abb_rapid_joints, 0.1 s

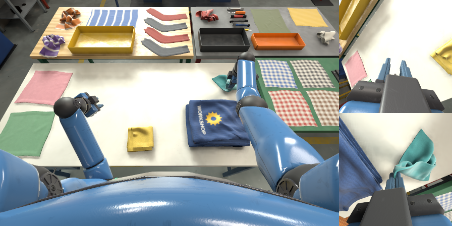R joints 14 46 39 -1 -79 -91, 687 -376 913, 10 -5 -99, 97 -23 11, 6. L joints 25 -2 127 14 -92 -75, 488 348 1029, 59 1 -81, -66 -58 -48, 29. Torso joints 755. Base. Head 0 62. Camera 95 0 1662, 47 0 -88, 0 -100 0
T_ROB_R: MoveAbsJ [14.3,46.4,39.4,-1.4,-79.3,-90.8], vmax, fine, tool0;
T_ROB_R: g_MoveTo 5.7;
T_ROB_L: MoveAbsJ [25.3,-1.6,127.3,14.3,-92.3,-75.3], vmax, fine, tool0;
T_ROB_L: g_MoveTo 29.2;
Set_torso [754.7];
Set_base [0.0,0.0,0.0];
Set_head [0.0,61.8];

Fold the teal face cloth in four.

T_ROB_R: MoveAbsJ [14.3,46.3,39.6,-1.4,-79.4,-90.8], vmax, fine, tool0;
T_ROB_R: g_MoveTo 4.6;
T_ROB_L: MoveAbsJ [25.4,-1.6,127.3,14.3,-92.3,-75.3], vmax, fine, tool0;
Set_base [0.2,-0.1,0.0];
